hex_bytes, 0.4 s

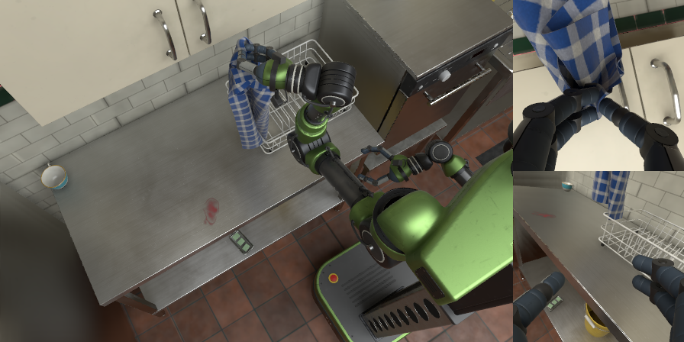R 331 1291 598, -91 29 29, 19 -33 93, 70, tips 0 -44 145, 12 43 147, -12 43 147. L -42 775 643, -60 33 73, -80 -31 -51, 0, tips 0 9 145, 12 -7 146, -12 -7 147. Camera 2360, -2 91 41, 100 3 0

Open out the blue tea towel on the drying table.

95774D94D8569BF99F71A8008008008008008008008008005CAB7367A6256A4656FFF800800800800800800800800800
